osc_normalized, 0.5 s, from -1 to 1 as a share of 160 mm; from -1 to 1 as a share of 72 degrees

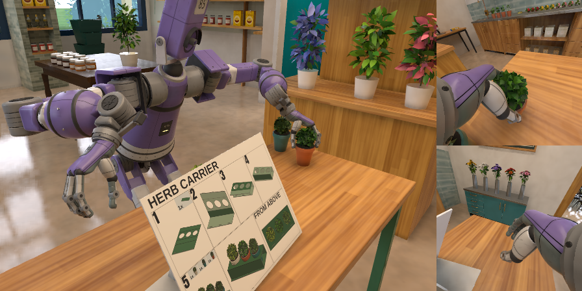R 495 -493 201, 45 -9 -89, 7 -99 13, 39, tips 15 20 124, 21 74 125, 4 74 125, -13 75 121. L 466 347 81, 30 -26 -92, -65 -76 0, 73, tips 15 -3 125, 24 -90 125, 6 -93 125, -10 -40 66. Base. Camera 1073 -724 588, -65 64 -40, 70 71 1

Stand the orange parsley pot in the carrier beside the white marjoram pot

[0.000, 0.000, 0.000, 0.000, 0.000, 0.000, 0.18, 0.000, 0.000, 0.000, 0.000, 0.000, 0.000, 0.000, 0.000, 0.000, 0.000, 0.000, 0.000, 0.003, -0.002, -0.002, 0.000, 0.000, 0.000, -0.09, 0.024, -0.295, -0.063, -0.010, 0.140, -0.014, 0.000, 0.132, -0.028, 0.000, 0.000, -0.020, 0.000, 0.000, 0.000]
